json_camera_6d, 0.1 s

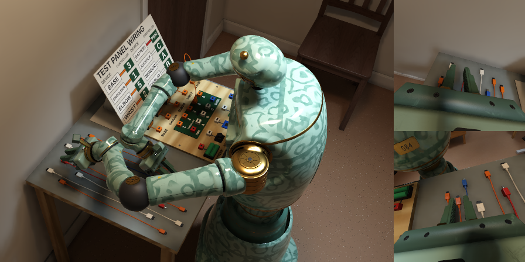R -87 161 1698, 67 68 30, -42 67 -61, 20. L -449 84 1629, -82 11 56, 35 -68 65, 20. Base. Camera 1433, 9 -65 -76
{"right": {"position": [-0.087, 0.161, 1.698], "rotation": [0.618, -0.287, -0.732, -0.415, 0.671, -0.614], "gripper": 0.020}, "left": {"position": [-0.449, 0.084, 1.629], "rotation": [-0.447, -0.725, -0.524, 0.347, -0.681, 0.645], "gripper": 0.020}, "base": [0.000, 0.000, 0.000]}

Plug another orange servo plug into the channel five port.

{"right": {"position": [-0.080, 0.161, 1.701], "rotation": [0.625, -0.299, -0.720, -0.387, 0.682, -0.620], "gripper": 0.020}, "left": {"position": [-0.449, 0.084, 1.629], "rotation": [-0.448, -0.724, -0.525, 0.346, -0.682, 0.644], "gripper": 0.020}, "base": [0.000, 0.000, 0.000]}
